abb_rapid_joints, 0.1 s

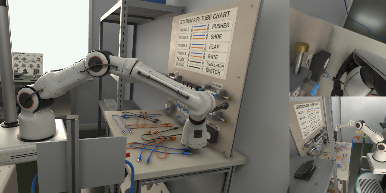R joints 41 53 57 9 89 35, 727 -306 917, 45 83 -34, -3 -37 -93, 0, tips 25 53 155, 26 78 157, 9 64 88, -14 62 78, -32 60 71. Torso joints 469. Base. Camera 73 -988 1311, 46 85 -24, 88 -46 8
MoveAbsJ [40.6,53.4,57.2,9.2,88.6,35.3], vmax, fine, tool0;
g_MoveTo 0.0;
Set_thumb [24.9,53.0,154.8];
Set_index [26.0,77.7,157.2];
Set_middle [9.1,64.0,87.8];
Set_ring [-14.3,61.9,78.4];
Set_little [-31.5,59.8,71.2];
Set_torso [468.5];
Set_base [0.0,0.0,0.0];

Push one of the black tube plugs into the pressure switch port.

MoveAbsJ [40.6,53.4,57.5,9.3,88.4,35.3], vmax, fine, tool0;
g_MoveTo 0.3;
Set_thumb [26.2,62.2,150.1];
Set_index [27.3,69.7,153.1];
Set_middle [9.0,64.7,87.7];
Set_ring [-14.6,61.9,78.2];
Set_little [-31.1,59.7,71.3];
Set_base [-0.1,0.0,0.0];
